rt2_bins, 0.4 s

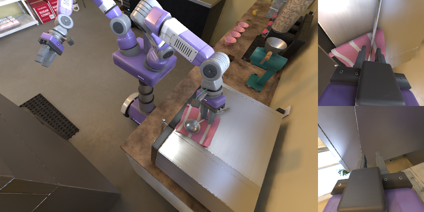R 539 -153 351, 88 32 -34, -28 -21 -94, 30. L 294 589 326, 12 31 -94, 33 88 34, 30. Camera 648 576 825, -46 -29 -84, -61 79 6

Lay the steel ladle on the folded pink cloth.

0 128 128 128 128 128 128 172 127 125 138 128 128 128 173
